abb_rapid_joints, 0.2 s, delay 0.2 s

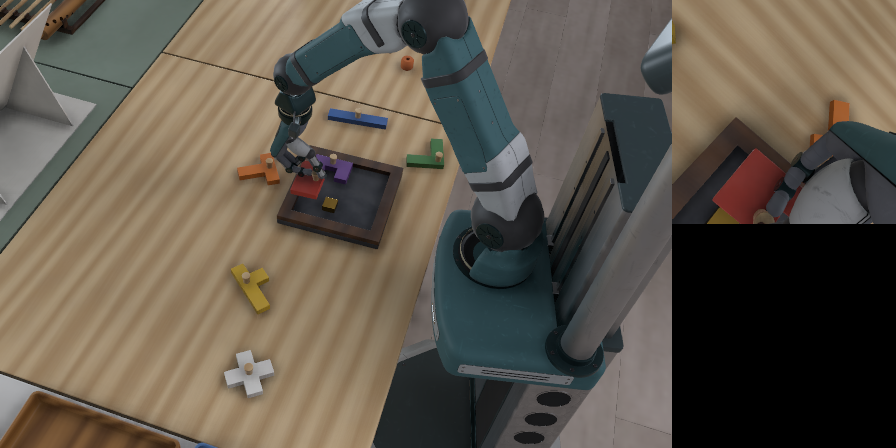R joints 34 29 110 43 -20, 408 -229 82, -60 15 -79, 77 -18 -62, 9, tips 22 15 126, 20 39 112, 5 40 64. Torso joints 575. Base. Camera 297 764 1151, 3 -63 -78, -99 -10 4
MoveAbsJ [33.7,28.8,109.8,42.5,-20.5], vmax, fine, tool0;
g_MoveTo 9.4;
Set_thumb [21.9,15.1,125.8];
Set_index [20.0,39.1,111.6];
Set_middle [5.3,39.9,64.2];
Set_torso [574.8];
Set_base [0.0,0.0,0.0];

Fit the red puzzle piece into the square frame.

MoveAbsJ [32.4,29.6,112.3,39.5,-24.7], vmax, fine, tool0;
g_MoveTo 0.0;
Set_thumb [22.3,23.3,125.2];
Set_index [20.1,34.5,108.2];
Set_middle [5.3,39.8,64.2];
Set_base [0.1,0.0,0.0];
